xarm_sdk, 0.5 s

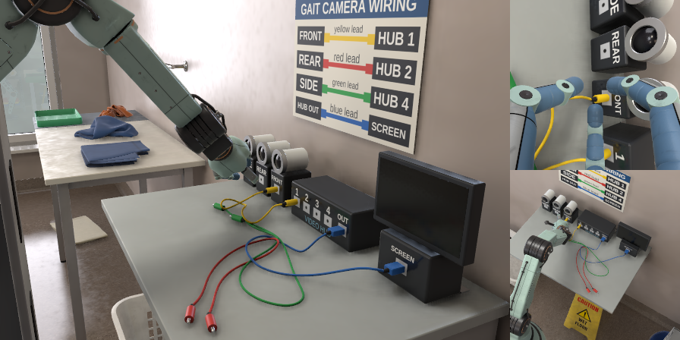R 657 175 94, 64 51 -58, 77 -48 42, 28, tips 0 -22 147, 19 12 147, -19 11 146. Base. Camera 166 -791 427, 45 84 -29, 88 -47 0
arm.set_servo_cartesian([656.9, 175.0, 93.6, 143.8, -44.5, 85.2])
arm.set_gripper_position(169)
arm.move_thumb(0.0, -22.3, 146.6)
arm.move_index(19.1, 11.6, 146.7)
arm.move_middle(-18.7, 11.1, 146.1)
base.move(0.0, 0.0, 0.0)

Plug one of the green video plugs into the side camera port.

arm.set_servo_cartesian([636.8, 181.6, 92.2, 145.8, -44.4, 104.2])
arm.set_gripper_position(172)
arm.move_index(19.6, 11.2, 146.0)
arm.move_middle(-18.3, 11.3, 145.9)
base.move(-0.1, 0.0, 0.0)
